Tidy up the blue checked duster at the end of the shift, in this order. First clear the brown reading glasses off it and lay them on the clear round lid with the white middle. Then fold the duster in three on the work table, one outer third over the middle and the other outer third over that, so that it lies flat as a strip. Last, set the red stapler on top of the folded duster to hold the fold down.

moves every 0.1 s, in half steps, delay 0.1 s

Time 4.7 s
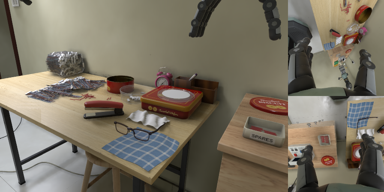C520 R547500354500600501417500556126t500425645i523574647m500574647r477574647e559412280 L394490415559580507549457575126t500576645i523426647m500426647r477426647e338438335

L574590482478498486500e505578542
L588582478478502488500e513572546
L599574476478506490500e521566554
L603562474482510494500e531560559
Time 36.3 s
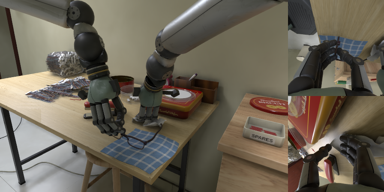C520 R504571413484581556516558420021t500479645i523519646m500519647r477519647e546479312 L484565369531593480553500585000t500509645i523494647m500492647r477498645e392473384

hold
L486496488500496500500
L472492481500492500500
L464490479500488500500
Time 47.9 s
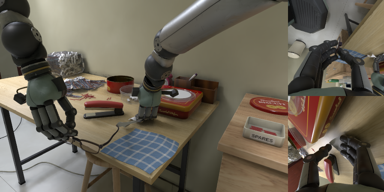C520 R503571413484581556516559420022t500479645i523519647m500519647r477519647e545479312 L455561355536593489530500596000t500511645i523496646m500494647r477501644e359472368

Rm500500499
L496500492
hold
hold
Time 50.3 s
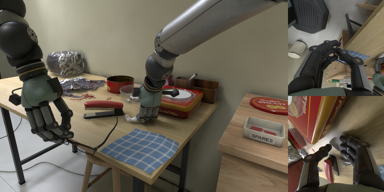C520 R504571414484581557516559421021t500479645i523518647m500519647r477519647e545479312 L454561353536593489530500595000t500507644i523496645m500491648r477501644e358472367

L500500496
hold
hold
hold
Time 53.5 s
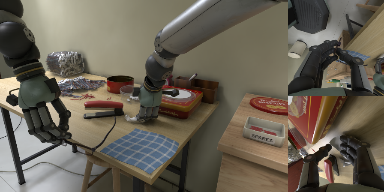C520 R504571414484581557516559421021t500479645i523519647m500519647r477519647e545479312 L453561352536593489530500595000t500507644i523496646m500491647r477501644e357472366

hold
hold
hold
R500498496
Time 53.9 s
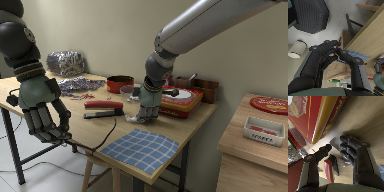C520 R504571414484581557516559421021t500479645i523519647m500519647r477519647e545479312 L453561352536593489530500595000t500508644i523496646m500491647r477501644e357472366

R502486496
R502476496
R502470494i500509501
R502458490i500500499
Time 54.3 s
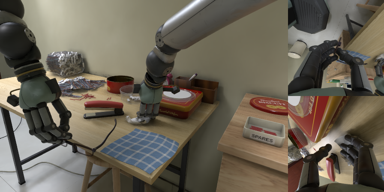C520 R504568413484581556516559421021t500479645i523534650m500519647r477519647e547477311 L453561352536593488530500595000t500508644i523496646m500491647r477501644e357472366

R504450490i500488498
R506458490i500486497
R506468492i500488498
R502482494
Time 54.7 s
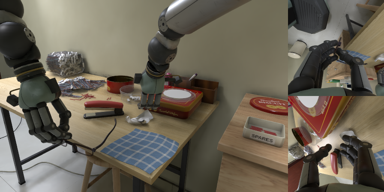C520 R505559412484581557516559421021t500480645i523523648m500519647r477519647e551471310 L453561352536593489530500595000t500508644i523496646m500491647r477501644e357472366

Ri500497499
hold
hold
hold
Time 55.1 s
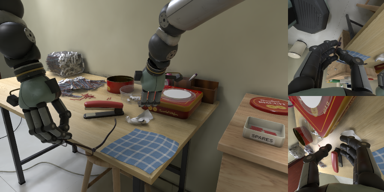C520 R505558411484581557516559421021t500480645i523519647m500519647r477519647e552470310 L453561352536593489530500595000t500508644i523496646m500491647r477501644e357472366

hold
R500500498
hold
hold
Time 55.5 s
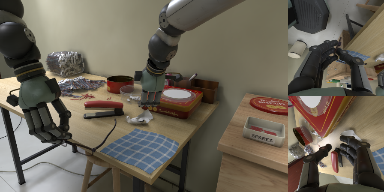C520 R505558411484581557515559421021t500480645i523519647m500519647r477519647e551470310 L453561352536593489530500595000t500508644i523496646m500491647r477501644e357472366

hold
R512494480500494500500t500497500i500503500m500503500r500504500 L508482506e510488508
R523488461502484500500t500494500i500506500m500506500r500506500 L516468516
R539482443504476500500r500506500 L520460520
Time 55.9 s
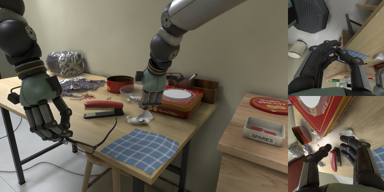C520 R506558410483581556517559421022t500479645i523519647m500519647r477519647e553469309 L453560352536593488530500595000t500508644i523496646m500491647r477501644e358471367

R546480429504470502500 L522460520500498500500
R548480419504466502500 L524462521
R546484413502464500500 L525466525500496502500
R542490409504462500500 L531468533500492500500
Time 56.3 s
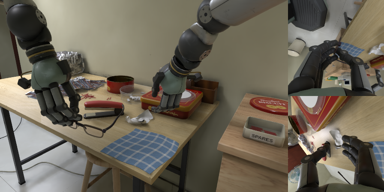C520 R516554393469579553535561429033t500474645i523525647m500525647r477525647e569464297 L459551358536593489529500596000t500508644i523496646m500491647r477501644e361468369

R534498405504462502500e555482433 L539470539500488500500
R528506401504464502500 L549474547502484500500
R522512399504464502500 L557476557502480500500
R516514404502466502500 L561478561500476500500e557484531
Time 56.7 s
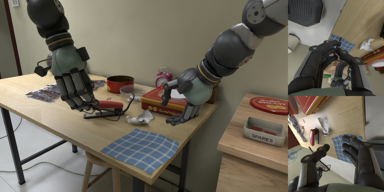C520 R522554375457578546551563441033t500474645i523525647m500525647r477525647e582460281 L466545366536593492521500598000t500508644i523496646m500491647r477501644e368466374

R514514414502472500500 L561480561500476500500e559482529
R509510436502478500500 L561484561502478500500
R505506456502484500500 L563488561502478500500
R504504478500492500500 L567492563502478500500
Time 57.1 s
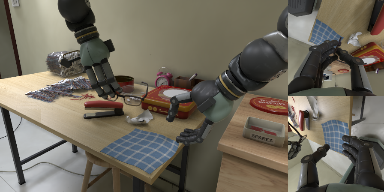C520 R525557356448577537563564456033t500474645i523525647m500525647r477525647e588460270 L482541382537593499501501600000t500508644i523496646m500491647r477501644e380463380

L571494564502478500500
R500500498 L578496568502478500500
R498498498 L580500568502478500500e592494514
L582504568502476500500e596494510
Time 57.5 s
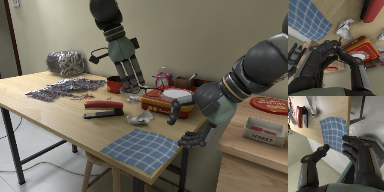C520 R526557355447577536564564457033t500474645i523525647m500525647r477525647e589460269 L498540397536593505485501599000t500508644i523496646m500491647r477501644e397463385

L584502568502476498500
L584504568502478498500
L580506568502480500500
L575504564502480500500
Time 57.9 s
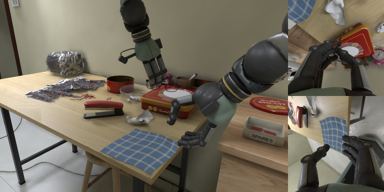C520 R526557355447577536564564457033t500474645i523525647m500525647r477525647e589460269 L516542413535593511468500595000t500508644i523496646m500491647r477501644e418462386

L567504557502482500500
L551502541502486500500
L535500527502490498500
L514498514
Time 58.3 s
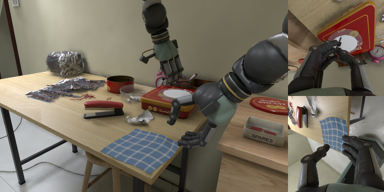C520 R526557355447577536564564457033t500474645i523525647m500525647r477525647e589460269 L530543424533593515457500590000t500508644i523496646m500491647r477501644e438463382

L502498504
hold
hold
hold
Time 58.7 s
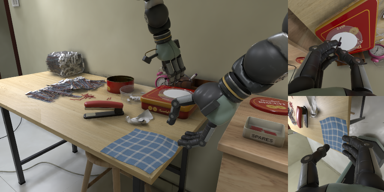C520 R526557355447577536564564457033t500474645i523525647m500525647r477525647e589460269 L531543426534593516456500590000t500508644i523496646m500491647r477501644e441464381

hold
L496498498
L494498498
Lt500492497m500516492
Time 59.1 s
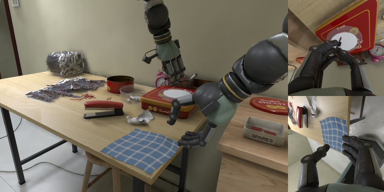C520 R526557355447577536564564457033t500474645i523525647m500525647r477525647e589460269 L531543426534593516456500590000t500508644i523496646m500491647r477501644e441464382

hold
hold
L500500500496498496500
R498498500 L500502502492498490500
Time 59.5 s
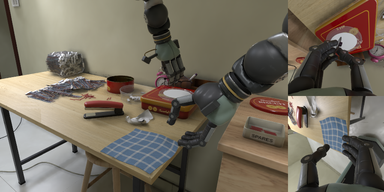C520 R526557355447577536564564457033t500474645i523525647m500525647r477525647e589460269 L531543426534593516456500590000t500509645i523496646m500492647r477501644e440464382

L498504506490498484500
L498504508486496478500
L498504508483496476500
L498506508486496478500
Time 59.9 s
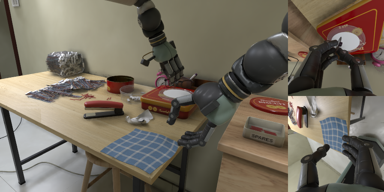C520 R526557355447577536564564457033t500474645i523525647m500525647r477525647e589460269 L531544427543590510455512588000t500509645i523496646m500492647r477501644e435467383

L500510506490496482500
L500518502494498488500
L498524500496500494500
L500522498
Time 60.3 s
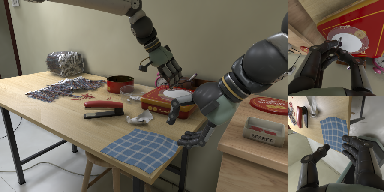C520 R525557355447577536564564457033t500474645i523525647m500525647r477525647e589460269 L531547429555584503455526586000t500509645i523496646m500492647r477501644e430473384

L500514496
hold
hold
hold
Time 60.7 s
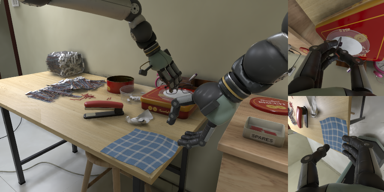C520 R526557355447577536564564457033t500474645i523525647m500525647r477525647e589460269 L531550429555583503456527586000t500509645i523496646m500492647r477501644e431475384

hold
L498500498
L498504498
L498506498
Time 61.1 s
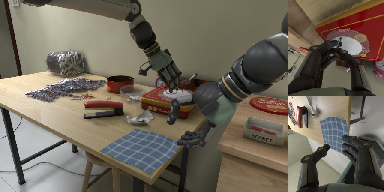C520 R526557355447577536564564457033t500474645i523525647m500525647r477525647e589460269 L531550429555583503455527585000t500509645i523496646m500492647r477501644e431475384

L500506498
L500506498
L498506496
L496506498
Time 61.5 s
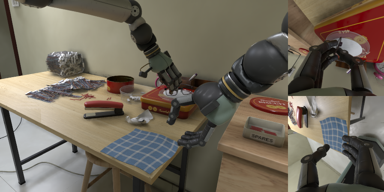C520 R526557355447577536564564457033t500474645i523525647m500525647r477525647e589460269 L532552429555583503456527586000t500509645i523496646m500492647r477501644e431476384

L498506498
L498498498
hold
hold
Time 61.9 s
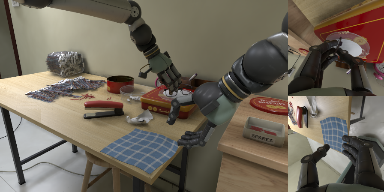C520 R526557355447577536564564457033t500474645i523525647m500525647r477525647e589460269 L531552429555583503456527586000t500509645i523496646m500492647r477501644e431477384

Lt500490495
hold
hold
Lt500492497i500502499m500513494
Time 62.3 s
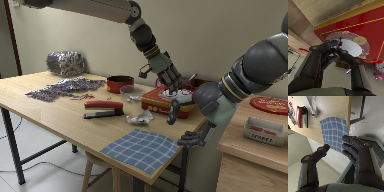C520 R525557355447577536564564457033t500474645i523525647m500525647r477525647e589460269 L531552429555583503456527586000t500508645i523496646m500492647r477501644e431477384

Lt500497499i500501500m500505498
Lt500501500i500499500m500499500
Lr500499500
Lt500501500i500499500r500498500
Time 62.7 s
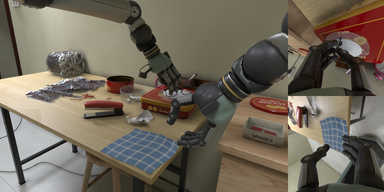C520 R525557355447577536564564457033t500474645i523525647m500525647r477525647e589460269 L531552429555583503456527586002t500509645i523495646m500490647r477501644e431477384

Lt500501500i500499500m500500499
Lt500503500i500497500m500498500r500496501
Lt500507499i500492500m500494499r500491501
Lt500510499i500489500m500491499r500486502
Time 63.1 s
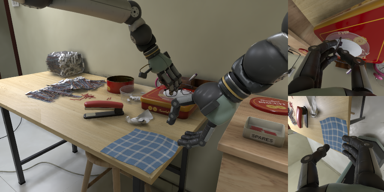C520 R526557355447577536564564457033t500474645i523525647m500525647r477525647e589460269 L531553429555583503456527586005t500511645i523493646m500489647r477498644e431477384

Lt500509500i500489501m500492500r500486502
Lr500490502
Lt500502500m500498500r500494501
Lt500501500i500498500
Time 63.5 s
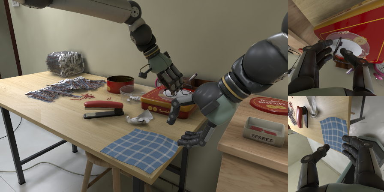C520 R526557355447577536564564457033t500474645i523525647m500525647r477525647e589460269 L531553429555583503456527586022t500520645i523482647m500481647r477483646e431477384

hold
hold
R496508496 L488482496t500502500i500498500m500499500r500498500
R494520496 L476464497t500505500i500495500m500495500r500494500
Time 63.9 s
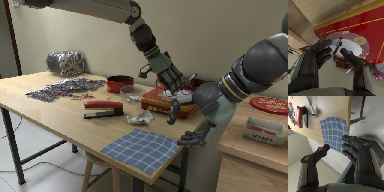C520 R526557355447577536564564457033t500474645i523525647m500525647r477525647e589460269 L531552428555583503456527586022t500521645i523481647m500481646r477481646e431477384

R492524494 L470452497t500508500i500492500m500492500r500491500
R492522494 L468448497t500511500i500489500m500489500r500489500
R492522494 L464446497500500502500t500512500i500488500m500488500r500489500
R492524496 L458448493500502504500t500511500i500490500m500490500r500490500
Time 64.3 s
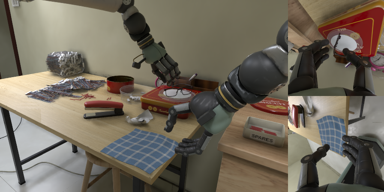C520 R524562354447577536564564457033t500474645i523525647m500525647r477525647e589463270 L526544428555583503455526586036t500527645i523474647m500474646r477473647e423472385

R494524496 L442470481500508514500
R496524496e498528502 L421494472499512524500
R496524498e498530504 L411508468499514530500
R498524500e498532502 L407512470501514530500i500499500
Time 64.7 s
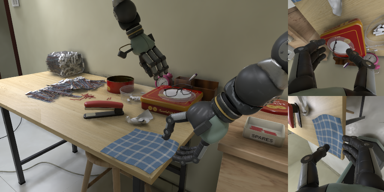C520 R523568353447577536564564457033t500474645i523525647m500525647r477525647e588467271 L510538424544590500458521588056t500537645i523464647m500464646r477464647e415467386

R498522500e496526504 L407516472503514530500e480476498
R498522498e494520508 L405514476503514530500e488464496
R496522498e494516512 L406512480503514532500e490458498
R498520498 L408514482503514530500e496456496
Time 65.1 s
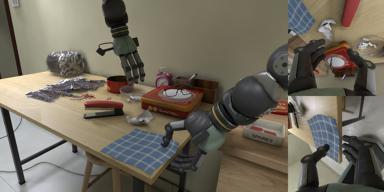C520 R522574354447577536564564457033t500474645i523525647m500525647r477525647e588472272 L490541419523597498464510593056t500538645i523464647m500464646r477464646e409461386

R500512500 L414514486503512528500e494456494
L424512488505510524500e498474496
L442508489502508518500e498480496
L460504493502506512500e506482498
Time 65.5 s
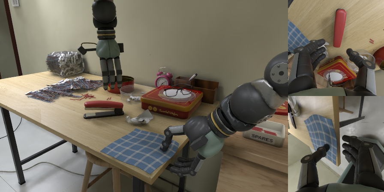C520 R522576354447577536564564457033t500474645i523525647m500525647r477525647e587474273 L472545416504600500471502596056t500538645i523464647m500464646r477464646e406452385

L480502496e508486498
L494500498500502504500e510496500
L500498498500500502500
hold
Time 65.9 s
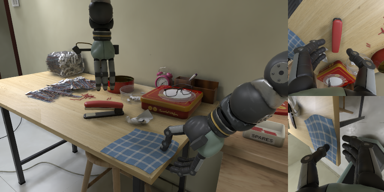C520 R522576354447577536564564457033t500474645i523525647m500525647r477525647e587474273 L468545416500600500473500596056t500538645i523464647m500464646r477464646e405449384

R500500498
R500502498
R500506498
R498508498
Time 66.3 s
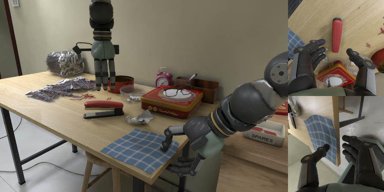C520 R522577354447577536564564457033t500474645i523525647m500525647r477525647e587474273 L468545416500600500472500596056t500538645i523464647m500464646r477464646e405449384

R498508498500500502500
R500508498
R500508498
R500508498
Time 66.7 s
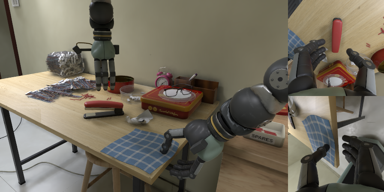C520 R522579354446576536563564457033t500474645i523525647m500525647r477525647e587476273 L468545416500600500472500596056t500538645i523464647m500464646r477464646e405450384

R500498498
hold
hold
hold
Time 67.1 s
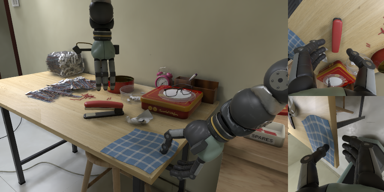C520 R522579354446576536563565457034t500473645i523525647m500525647r477525647e587476273 L468545416500600500472500596056t500538645i523464647m500464646r477464646e405450384

hold
hold
R506500494
R512500490t500501500
